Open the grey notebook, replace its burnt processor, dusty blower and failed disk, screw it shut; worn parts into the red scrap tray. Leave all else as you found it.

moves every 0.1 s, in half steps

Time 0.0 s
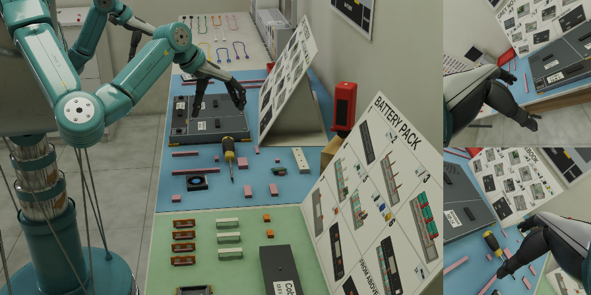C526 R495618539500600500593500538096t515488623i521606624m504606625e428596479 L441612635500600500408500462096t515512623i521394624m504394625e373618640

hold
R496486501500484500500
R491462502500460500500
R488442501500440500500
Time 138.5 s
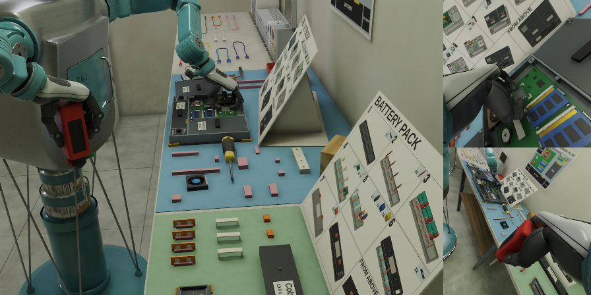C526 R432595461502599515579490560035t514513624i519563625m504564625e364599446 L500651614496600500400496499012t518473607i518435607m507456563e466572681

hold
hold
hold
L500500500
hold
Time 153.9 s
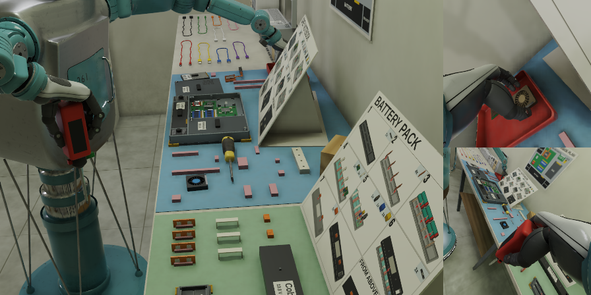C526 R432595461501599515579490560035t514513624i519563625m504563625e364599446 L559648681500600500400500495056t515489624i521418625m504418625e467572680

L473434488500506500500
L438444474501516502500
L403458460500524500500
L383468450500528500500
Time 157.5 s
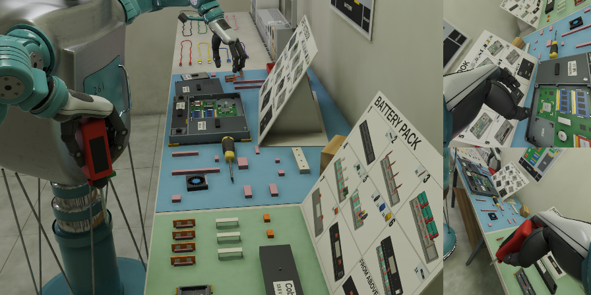C526 R446595441502599515580490559035t514513624i519563625m504564625e378599427 L502615614500600500427500569056t515489624i521418625m504417625e438575685

L492508463500522500500
L487514430500544500500
L483520403500560500500
L480522393500568500500
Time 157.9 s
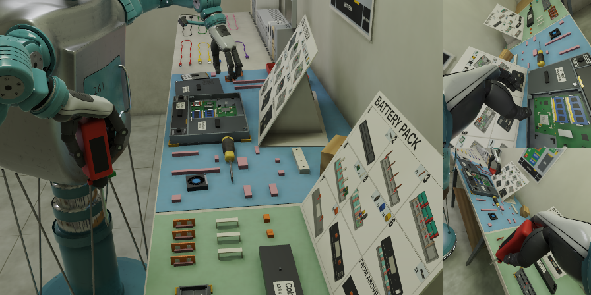C526 R446595441502599515580490559035t514513624i519563625m504564625e378599427 L500617601500600501449500586055t515488624i521418625m504418625e450570682

L476522391500570500500
L477524390497570500500e614460435
L479524388497570500500
L481524392500568500500
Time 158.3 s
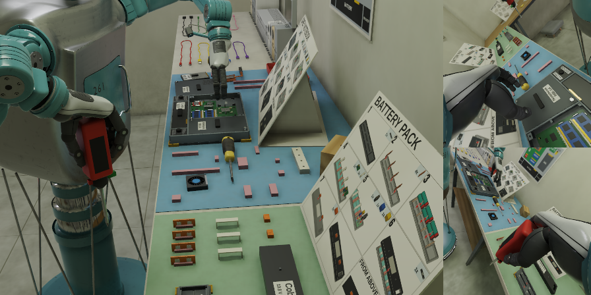C526 R446595441502599515580490559035t514513624i519563625m504564625e378599427 L495622578500600500498500600055t515488624i521418625m504418625e474562668

L481524392500568500500
L480522393498570501500
L479522391497570500500e579516371
L477524390497570500500e566522361
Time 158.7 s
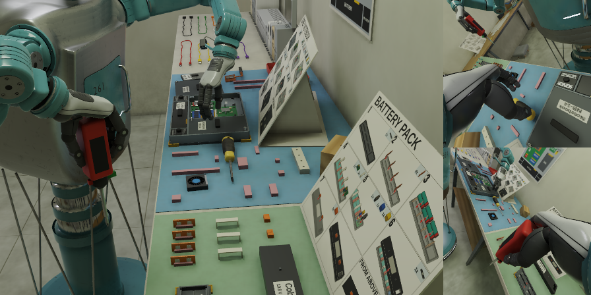C526 R446595441501599515580490559035t514513624i519563625m504564625e378599427 L491627555500600501547500588055t515488624i521418625m504418625e494563643

L479524388499568498500e550530353
L481522387500568500500e534536345
L479522388500570500500e516538338
L479524391497570500500e498536337
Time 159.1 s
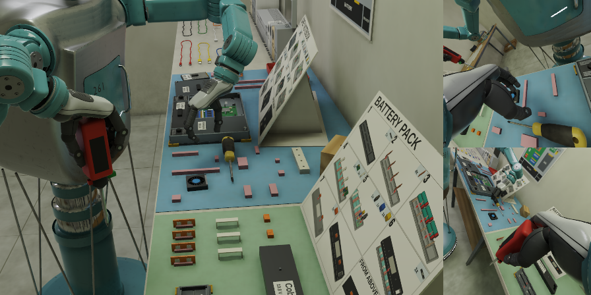C526 R446595441501599515580490559035t514513624i519563625m504564625e378599427 L486632532499600501584500555055t515488624i521418625m504418625e501570610

L481524394497566500500e476532338
L483528403499562498500e457540345
L486538431499544498500e456552388
L491546464499524498500e466554438
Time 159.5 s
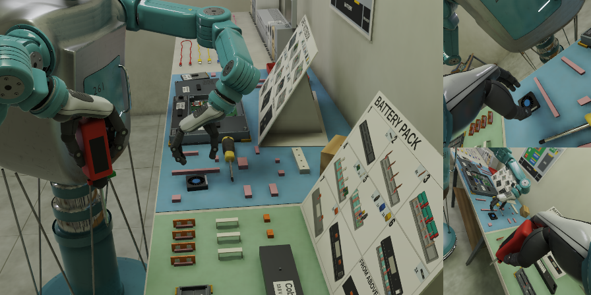C526 R446595441502599515580490559035t514513624i519563625m504564625e378599427 L482639512499600500599501514055t515488624i521418625m504418625e494579580

L499532488e484534475
L500512497500502497500e494510495
hold
hold
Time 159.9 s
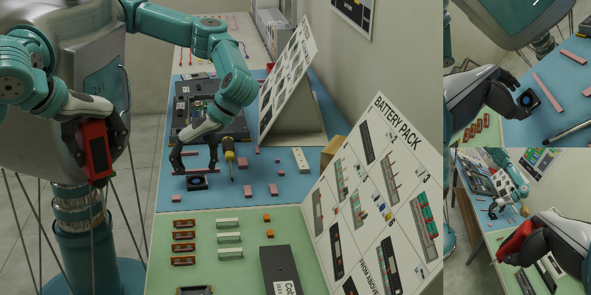C526 R446595441502599515580490559035t514513624i519563625m504564625e378599427 L482643510499600500599501510055t515488624i521418625m504418625e491583576

hold
hold
hold
L497518500
L496536501
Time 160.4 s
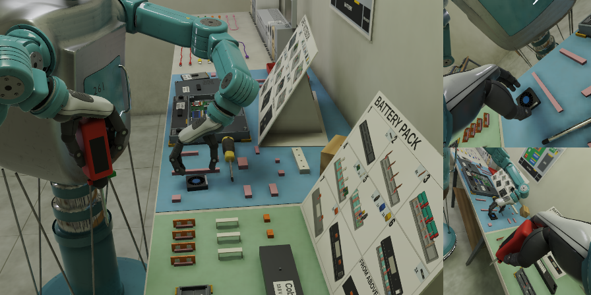C526 R446595441502599515580490559035t514513624i519563625m504564625e378599427 L482644510500600500599500510055t515488624i521418625m504418625e491584576

L496536501e491530502
L497526500499498498500e494528502
L499520498
L500516500
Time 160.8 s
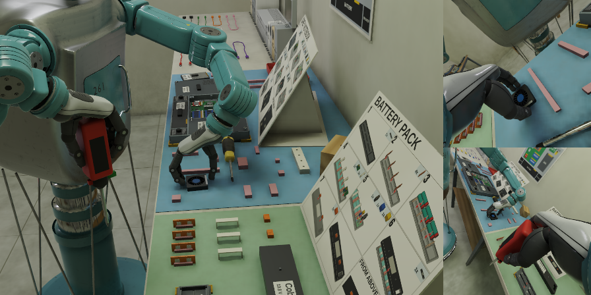C526 R446595441502599515580490559035t514513624i519563625m504564625e378599427 L481650510500600500599500511055t515488624i521418625m504418625e490589576

L500510500
hold
Rt505544486i500472487
Lt500497500i500503500m500503500
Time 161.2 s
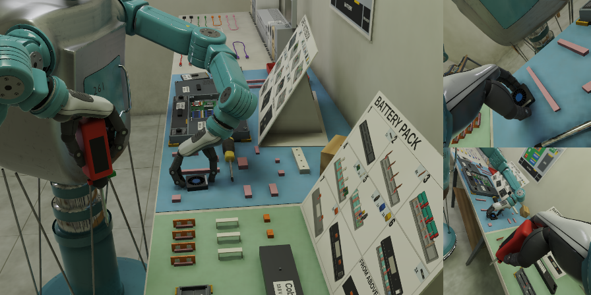C526 R446595441502599515580490559035t514513624i521563626m504564625e378599427 L481651510500600500599500511054t515488624i521419625m504418625e489590576

Ri499473488 L500502500500500500500t500495500i500505500m500505500
Ri496476490m500484492 Lt500495500
Lt500496500i500505500m500505500
Rt506544486i498474488 Lt500501500i500505500m501500500
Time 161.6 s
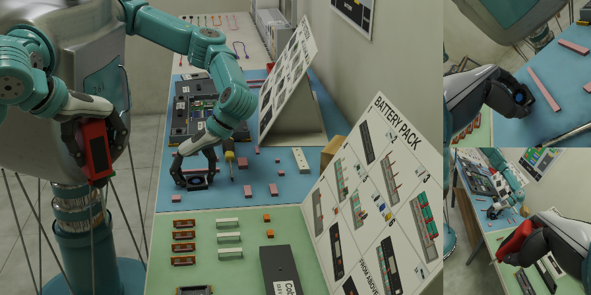C526 R446595441502599515580490559035t514513624i523563626m503564625e378599427 L481651510500600500599500511048t515485624i521422625m504422625e489590576

Lt499500500i500501500
Ri499473487m501485493 Lt500493499i500503499m500502499
Ri503469485m502487494 Lt501485498i500508499m500505499
Lt501480497i499512499m500506499
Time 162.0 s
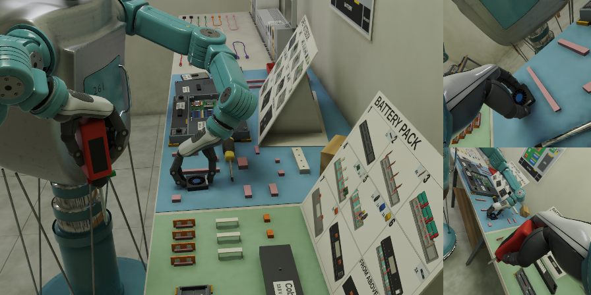C526 R446595441502599515580490559035t517513624i521563625m503563625e378599427 L481651510500600500599500511046t515484624i521423625m504423625e489590576

Rt502544486i499473488 L500498500i499511499m500506499
L500494500t501481497i499512498m500508499
Rt502544486m501485493 L502488499
L500480500
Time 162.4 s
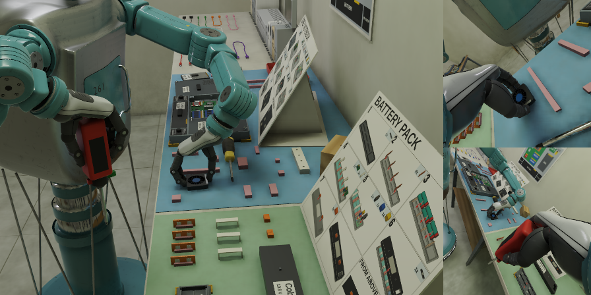C526 R446595441502599515580490559035t516513624i521563626m503563625e378599427 L481651510500600500599500511045t515483624i521423625m504423625e490589576

L500470500
L501460502
L501454502
L500456500
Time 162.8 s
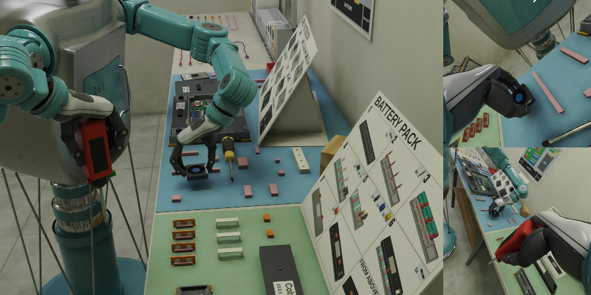C526 R446595441502599515580490559035t516513624i521563626m503563625e378599427 L481642510500600500599500511045t515483624i521423625m504423625e491586577

L497472500
hold
hold
Rt501544486
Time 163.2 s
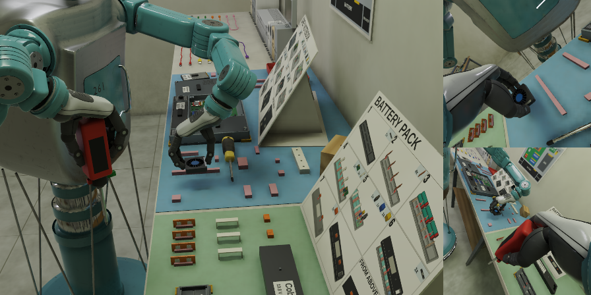C526 R446595441502599515580490559035t516513624i521563626m503563625e378599427 L481639510500600500599500511045t515483624i521423625m504423625e492584578

hold
hold
L507498542e521496544
L512496583500502500500e536496588
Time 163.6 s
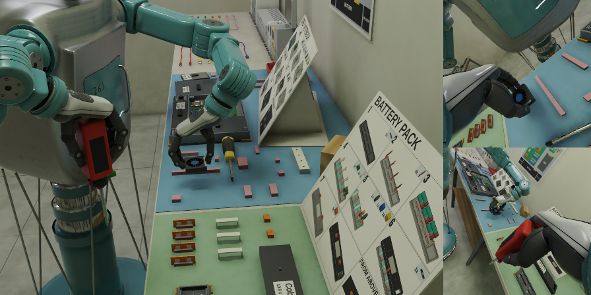C526 R446595441502599515580490559035t514513624i521563626m503564625e378599427 L481639513500600500599500511044t515483624i521423625m504423625e493584581

L516494608e536498608
L514496612500502500500e527498612
L512496613500502500500e518498614
L513498615e508498611
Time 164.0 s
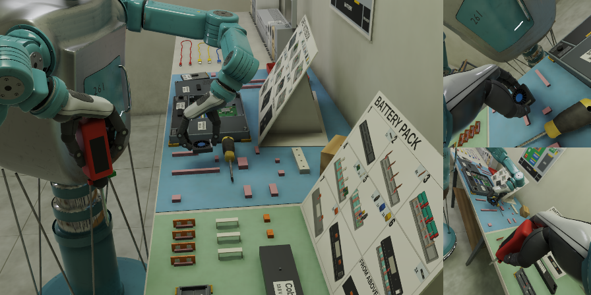C526 R446595441502599515580490559035t514513624i521563626m503564625e378599427 L484638533501600499600499510044t515483624i521423625m504423625e499584604

L515498616501502502500e500496610
L516498618e491492609
L516498615500502500500e483492605
L519496613500504500500e477490600
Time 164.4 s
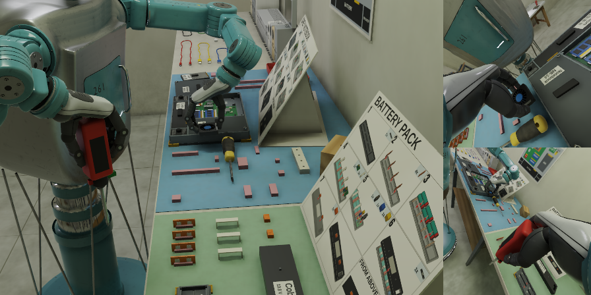C526 R446595441502599515580490559035t514513624i521563626m503564625e378599427 L488637560501600498600499509044t515483624i521424625m504423625e498582627

L518496611e472490593
Rt504544487 L520496610e467488590
L518498611500502500500e460488587
L517500612e455488581
